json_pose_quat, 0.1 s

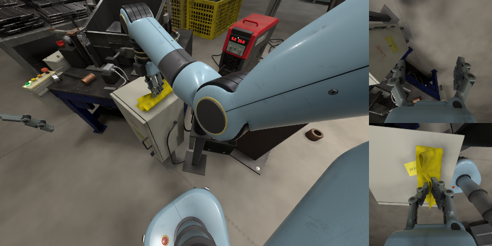R 521 -154 856, -1 1 -100, -93 -37 1, 3. L 501 241 891, 0 0 -100, 0 100 0, 104. Camera 132 -40 1194, 48 -32 -82, -55 -84 0
{"right": {"position": [0.521, -0.154, 0.856], "rotation": [0.000, 0.828, -0.560, -0.006], "gripper": 0.003}, "left": {"position": [0.501, 0.241, 0.891], "rotation": [0.002, 0.000, -1.000, 0.000], "gripper": 0.104}}

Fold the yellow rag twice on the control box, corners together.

{"right": {"position": [0.512, -0.154, 0.858], "rotation": [-0.004, 0.826, -0.563, -0.014], "gripper": 0.000}}
